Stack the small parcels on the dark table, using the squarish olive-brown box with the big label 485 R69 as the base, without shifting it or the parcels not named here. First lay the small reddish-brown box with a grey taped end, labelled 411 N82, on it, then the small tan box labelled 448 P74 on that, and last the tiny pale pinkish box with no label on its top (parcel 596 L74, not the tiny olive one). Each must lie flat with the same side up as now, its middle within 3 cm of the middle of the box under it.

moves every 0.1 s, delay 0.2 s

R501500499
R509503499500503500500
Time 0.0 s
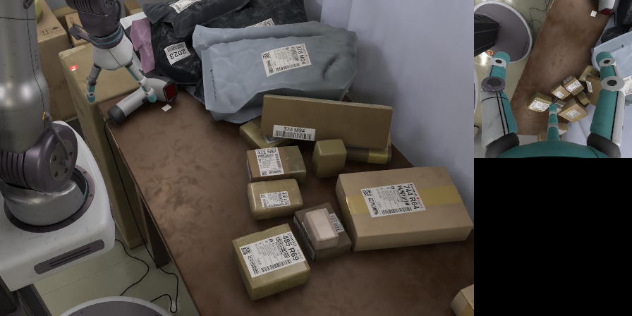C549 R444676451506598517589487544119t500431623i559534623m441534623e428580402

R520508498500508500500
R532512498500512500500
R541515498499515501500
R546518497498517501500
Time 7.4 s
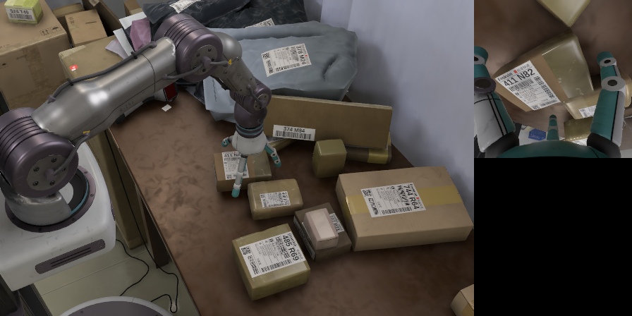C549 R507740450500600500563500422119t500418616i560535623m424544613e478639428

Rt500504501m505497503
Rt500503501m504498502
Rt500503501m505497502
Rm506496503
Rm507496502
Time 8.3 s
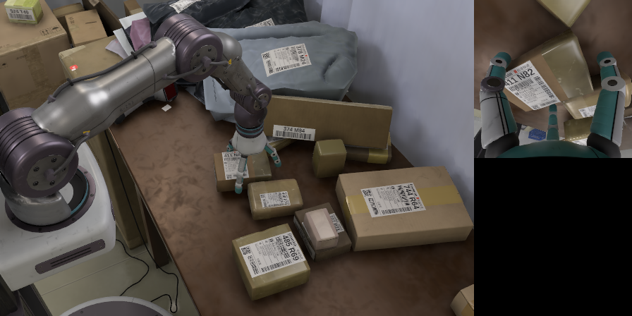C549 R507740450500600500563500422119t500433623i560535623m441534623e478638428

Rt500511500i490494500m510494500
Ri491495500m509495500
Rt500493500i490494500m510494500
Rt500495500i499500500m501499500
Rt500509502i488493501m513492501
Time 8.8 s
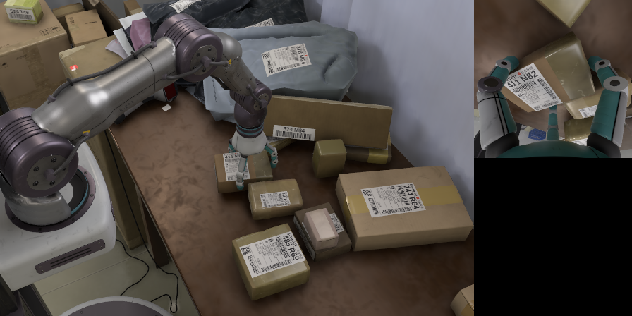C549 R507740450500600500563500422099t500443623i549528623m452528623e478638428

Rt500524502i474485498m526485498
R500498499t500531500i464479493m536479492
R500494499
R500488499i468482493m537479492
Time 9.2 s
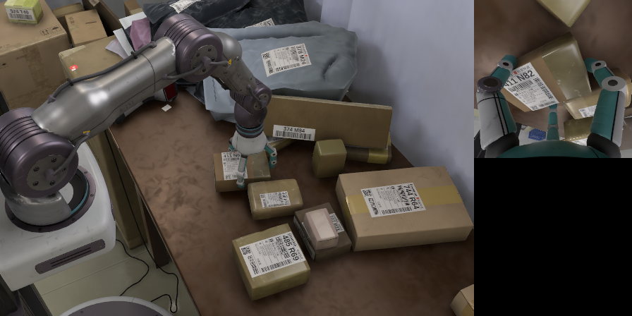C549 R507740450500600500563500422094t500441624i544525624m456525624e478638428

R499478499i471484493m539478491
R499470498i471484494
R500470497i470485493
R501475495i470485494m538478492
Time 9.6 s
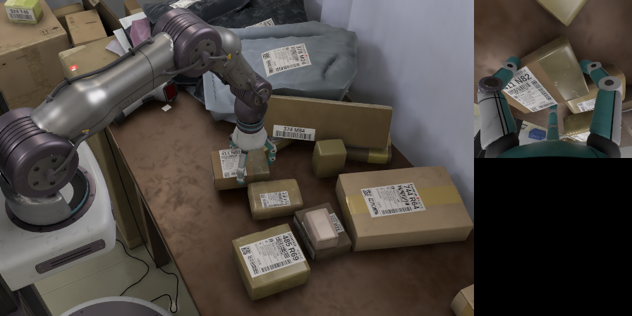C549 R507735450500600500563500422089t500445624i540523624m454526623e478634427

R501485496i470486494
R500494498i470486494
R499499499500501500500i469486493m539477491
Ri469487493
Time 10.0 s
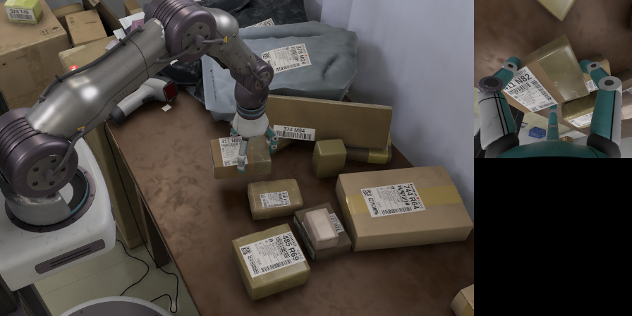C549 R507725449500600500563500422089t500445624i540523624m454526623e476626425

Ri469487493
R501498497i469488493
R504496485500503500500t499525499i468488493
R507493471500506500500t499525500i468489493m538478492
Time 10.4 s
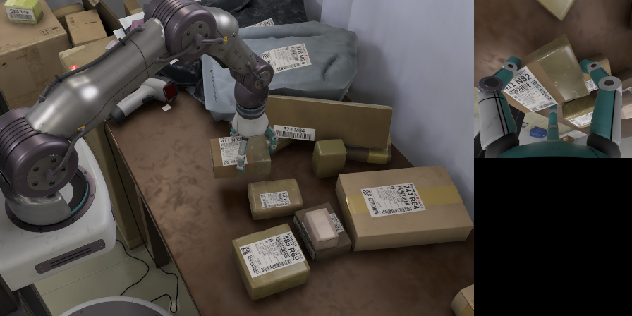C549 R507725449500600500562500422089t500445624i540523624m454526623e476626425

R510491458500508501500t499525500i468489493
R511490451500508501500t499524500i468489493
R512490449500507500500t499524500i468490493m539477491
R513490449500506500500t499524500i468490493
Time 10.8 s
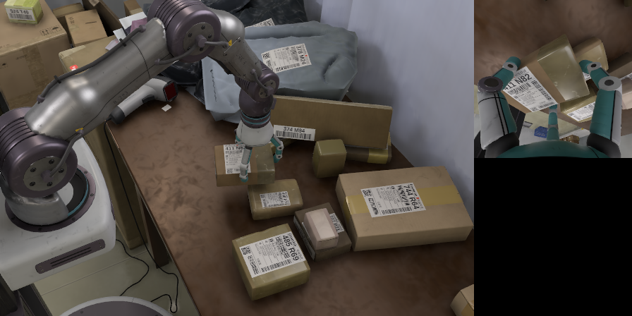C549 R510723439500600500556500417089t500445624i540523624m454526623e479622419

R513491449500504501500t499524500i468490494
R512493448500503501500t499524500i468491494
R513496448500503500500t499524500i468491494
R512500449500503500500t499524500i468491494
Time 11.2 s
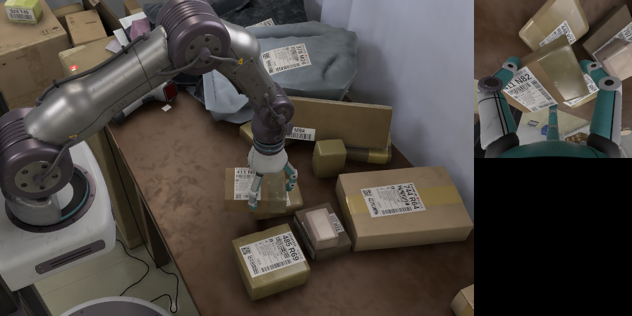C549 R515719417500600500549500413089t500445624i540523624m454526623e483616405

R511506455500504500500t499524500i468492494
R509512463500504500500t499523500i468492494
R506516477500503500500t499523500i468492494
R502516489500502500500t498523500i468493494
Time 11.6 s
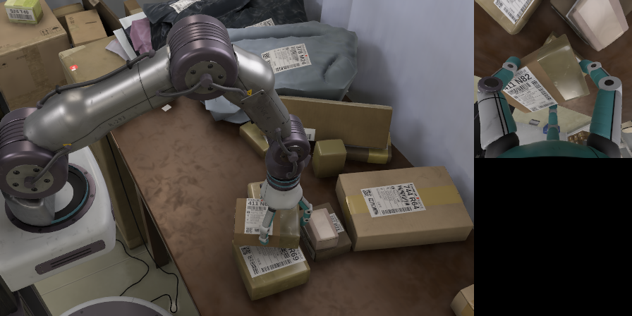C549 R520720396500600500544500410089t500445624i540523624m454526623e486616391

R500513496t498523500i468493494
R500508499t498523500i469493494
R499504500t498523500i469494494
Rt498523500i469494494
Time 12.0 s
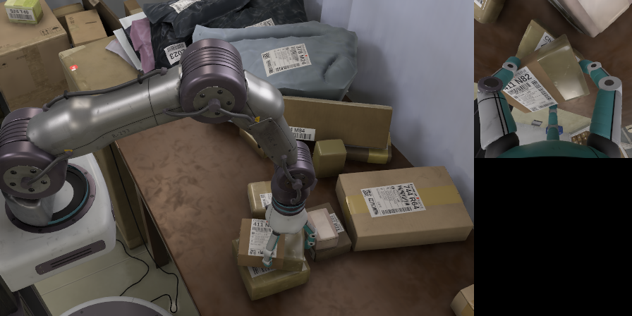C549 R521726389499600500541500409089t500445624i540523624m454526623e489622387

Rt498522500i469494494
Rt498522500i469495494
Rt498522500i469495494
Rt498522500i469495494m540477491
Rt498522500i469496494
R500500500t498522501i469496495
Rt498522501i469496495
Rt498522501i469497495
Rt498522500i469497494m540476490
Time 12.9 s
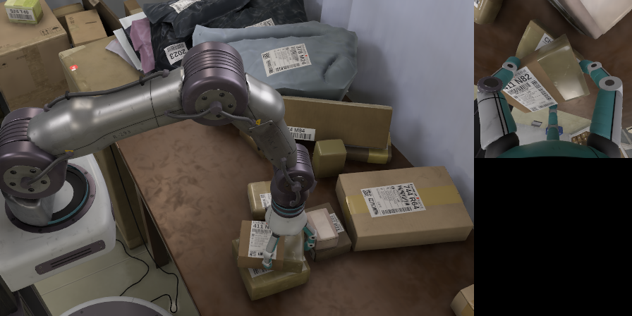C549 R521728390500600500541500409089t500445624i540523624m454526623e490623388

Rt498522500i469497495
Rt499511501i485496499m521487499
R499499499t500500501i500500501m500500501
R499498499t500498500i502501500m498501500
Rt500496500i503502500m497502500
R500490500t500491499i513507500m492505500
R500477500t500488498i518510499m487507499
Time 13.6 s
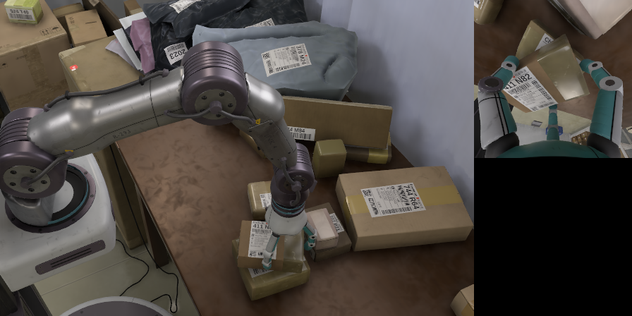C549 R521727390500600500541500409094t500442624i542524624m452528624e490622388

R499469504500499498500t500492499m491505499
R499467512501496494500
R500471524502492487500
R500479537503488480500
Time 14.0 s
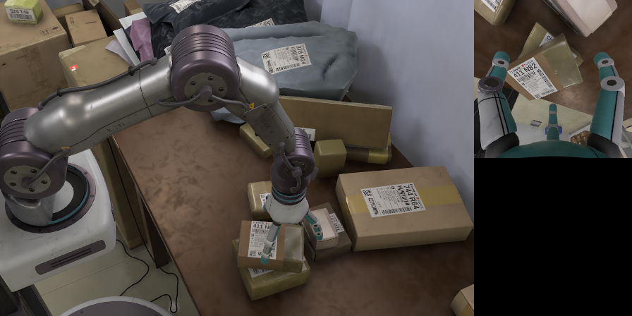C549 R522717391502600500543499410119t500431623i558534624m440534623e487616388

R499490547505485475500
R499500552506484473500
R500511553508484473500
R500522553509485474500
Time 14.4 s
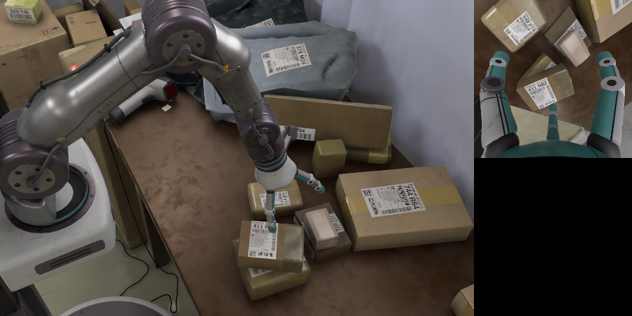C549 R523710408532594508557488419119t500431623i560534623m440534623e479606395

R499529546509487478500
R498532533507491484500
R498525519505495490500
R498512508
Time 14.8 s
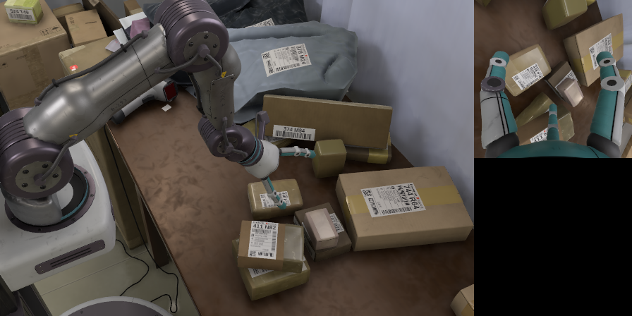C549 R524720428558577526566474429119t500431623i560534623m440534623e482617408

hold
hold
R500501499
hold
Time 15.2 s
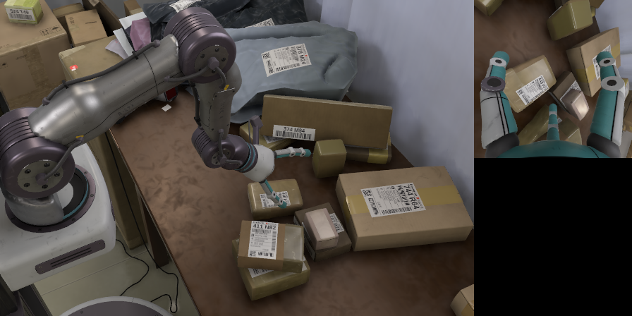C549 R524724432562572530566473430119t500431623i560534623m440534623e484626413

hold
hold
hold
R500499498
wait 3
R501512500500499498500
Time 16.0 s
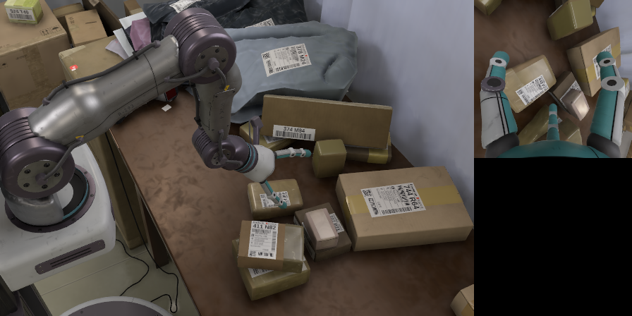C549 R524725432562573530566472430119t500431623i560534623m440534623e484626413

R501525500
R501527500501500498500
R500522500
R500515499
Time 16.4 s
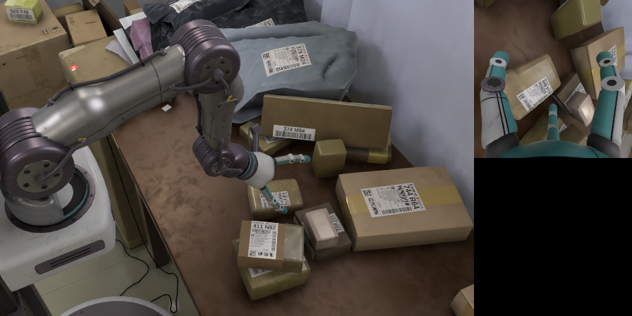C549 R525731432563571530566471431119t500431623i560534623m440534623e486632414

R499510499
hold
R499501499
hold
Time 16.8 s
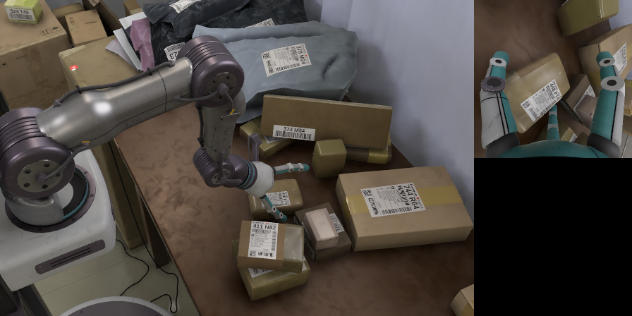C549 R525738432564571531566471430119t500431623i560534623m440534623e487640414

hold
Rt500511500i490494500m511494500
Rt500512500
Rt500511500i491495500m510494500
Rt500508500i491495500m498501500
Rt500506500i491495500
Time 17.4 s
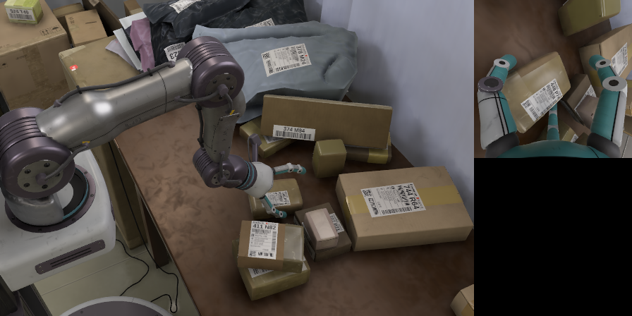C549 R525738432564571531566471430103t500441623i550529624m450529623e487640414

Rt500493500i491495500
Rt500494500i501500500m502499501
Rt500508500i488493499m518489501
Rt500525500i475486496m533481499
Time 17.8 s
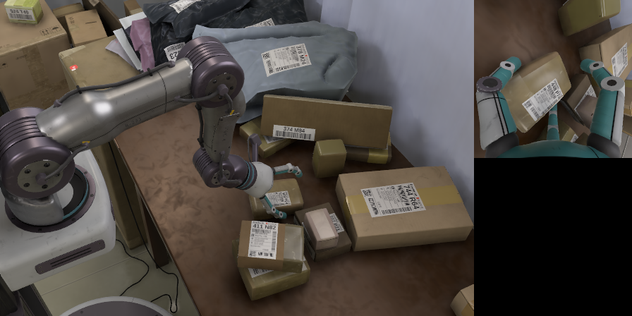C549 R525738432564571531566471430098t500442624i541524624m447531623e487640414

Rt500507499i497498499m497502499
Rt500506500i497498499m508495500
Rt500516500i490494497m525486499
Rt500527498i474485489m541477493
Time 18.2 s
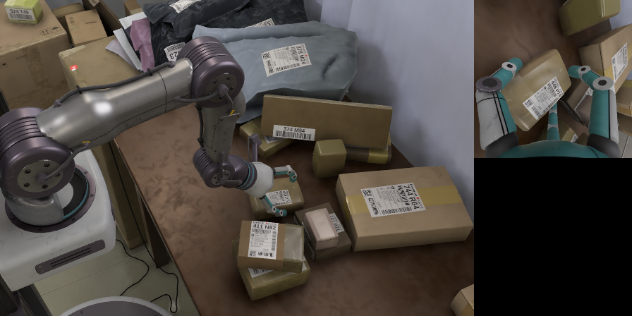C549 R525738432564571531566471430082t500447623i529517623m450529624e487640414

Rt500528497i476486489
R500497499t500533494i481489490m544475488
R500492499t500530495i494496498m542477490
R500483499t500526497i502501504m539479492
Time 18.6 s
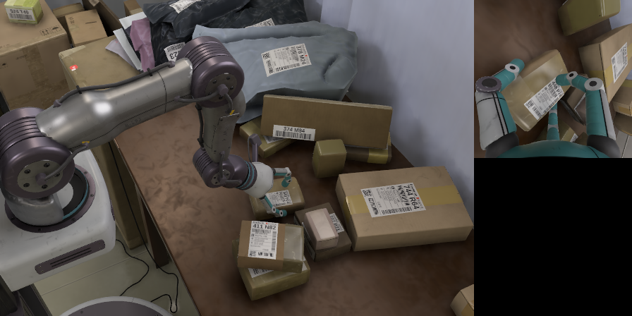C549 R525738432564571531566471430063t500450623i508504614m452528624e487640414

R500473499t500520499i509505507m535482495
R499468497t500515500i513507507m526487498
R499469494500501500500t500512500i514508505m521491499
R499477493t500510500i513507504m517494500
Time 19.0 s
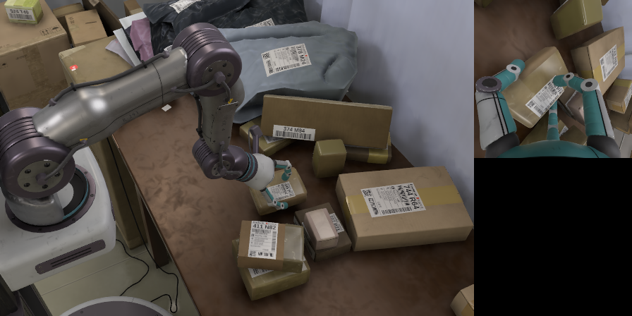C549 R525729432564571531566471430063t500450623i508505617m453527623e486633414

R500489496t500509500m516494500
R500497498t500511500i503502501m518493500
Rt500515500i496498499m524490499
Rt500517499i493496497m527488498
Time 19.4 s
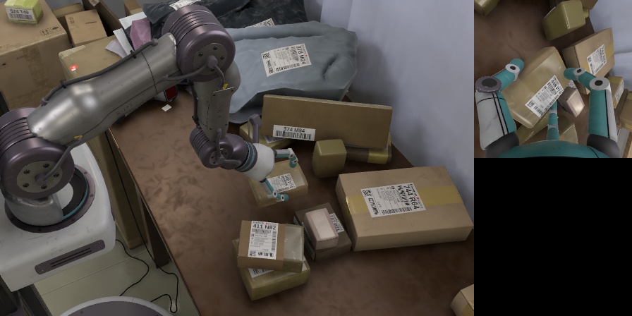C549 R524722430564571530565471430074t500449623i522513621m452527623e484624412

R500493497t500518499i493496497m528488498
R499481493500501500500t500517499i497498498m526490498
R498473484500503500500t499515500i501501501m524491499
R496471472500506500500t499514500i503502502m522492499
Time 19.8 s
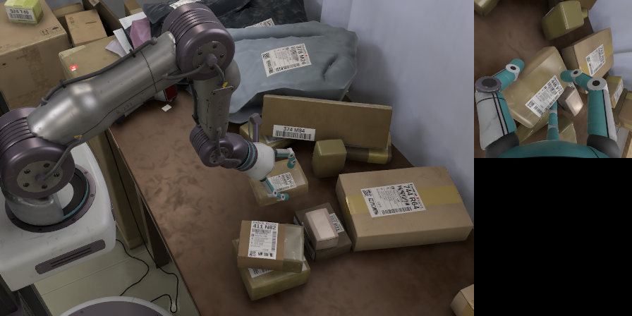C549 R524720430564571530565471430069t500450623i516509619m453527623e484623411

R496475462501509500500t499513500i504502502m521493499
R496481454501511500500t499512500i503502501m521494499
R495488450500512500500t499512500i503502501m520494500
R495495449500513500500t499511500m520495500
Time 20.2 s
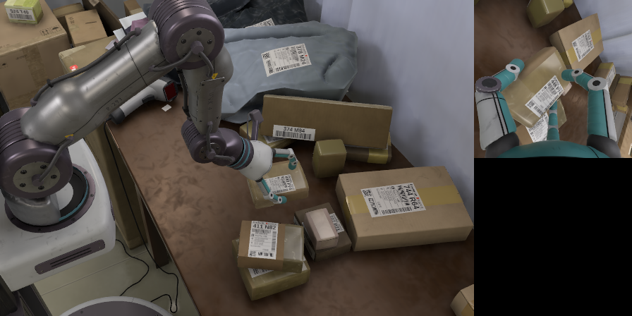C549 R523709418567571523557471423071t500450623i518511620m452527623e480612404

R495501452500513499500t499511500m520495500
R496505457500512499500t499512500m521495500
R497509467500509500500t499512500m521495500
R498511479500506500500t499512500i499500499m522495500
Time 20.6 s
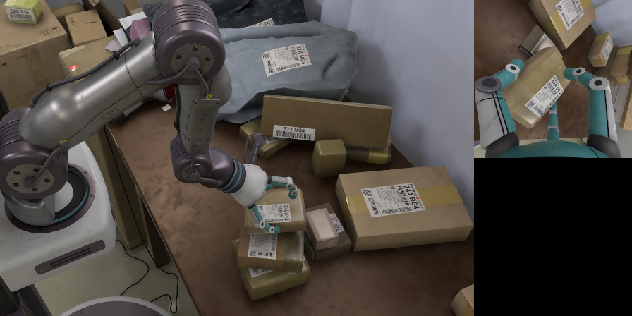C549 R520707398571570511542471414073t500450623i521512621m452528623e482609393

R499511488t499512500m522495500
R500510494t499513500m522495499
R500507497t499513500i499499500m523495500
R499503499500500500500t499514500m524495499
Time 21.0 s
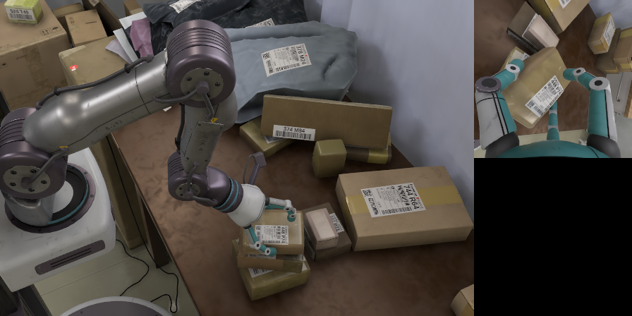C549 R519712390571570506536471411072t500450623i520512620m452527623e486614388

Rt499514500m524495500
Rt499513500m523496500
Rt499512500i501501500m522496500
R500500500t499506500i501500500m511497501
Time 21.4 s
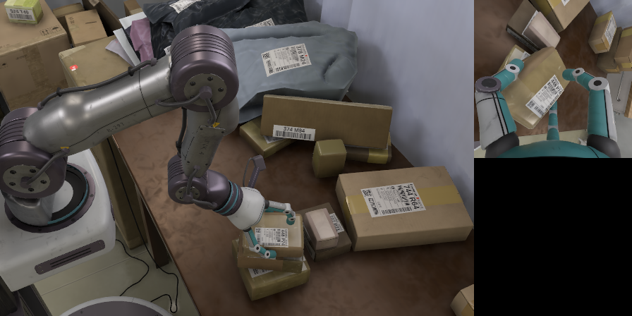C549 R519713390571570506536471411071t500449623i519511621m453527623e487616388

R500499500t500501500m500500501
Rt500498500i502501500m498501500
R500498500t500496500i503502500m497502500
R500492500t500491500i515508502m492505500
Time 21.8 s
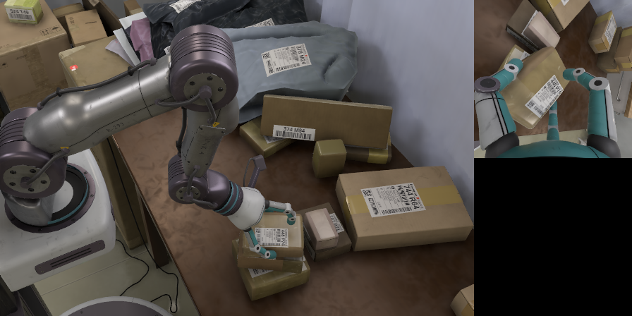C549 R519713390571570505536471411074t500448623i520511621m451528623e487616388

R500482500t500481499i535520503m488507500
R503477501500499501500t500487500m491505500
R509478504499498503500t500495500i523513499m497502500
R520485509498496507500i510506498m502499500
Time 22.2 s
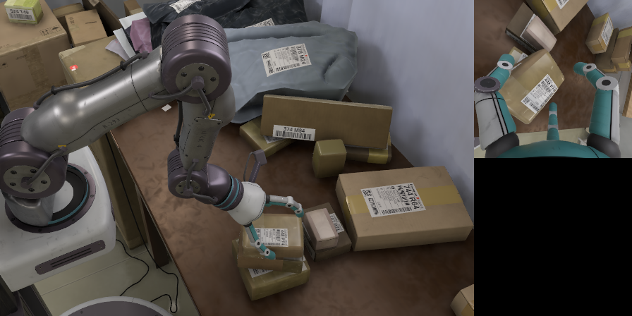C549 R520708390571570506536471411109t500433623i542524625m441534623e484612387

R534492515497494511500m503498500
R542498519496493513500t500501500m502499500
R544505520496493513500t500501500
R541515520496494513500
